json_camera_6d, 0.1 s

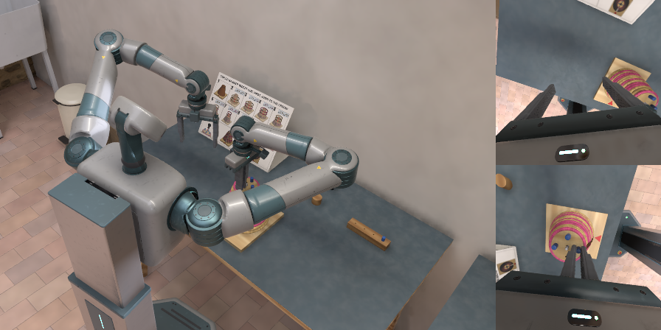R -25 75 1729, -5 74 67, -66 48 -57, 11. L -189 -92 1831, -4 75 67, 98 17 -13, 120. Base. Camera 1410, 4 -74 -67
{"right": {"position": [-0.025, 0.075, 1.729], "rotation": [0.745, 0.473, -0.470, -0.665, 0.479, -0.573], "gripper": 0.011}, "left": {"position": [-0.189, -0.092, 1.831], "rotation": [0.211, -0.645, 0.735, 0.977, 0.170, -0.131], "gripper": 0.120}, "base": [0.000, 0.000, 0.000]}

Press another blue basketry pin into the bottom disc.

{"right": {"position": [-0.025, 0.075, 1.728], "rotation": [0.745, 0.471, -0.472, -0.665, 0.480, -0.572], "gripper": 0.000}, "left": {"position": [-0.189, -0.092, 1.831], "rotation": [0.211, -0.645, 0.734, 0.977, 0.170, -0.131], "gripper": 0.120}, "base": [0.000, 0.000, 0.000]}
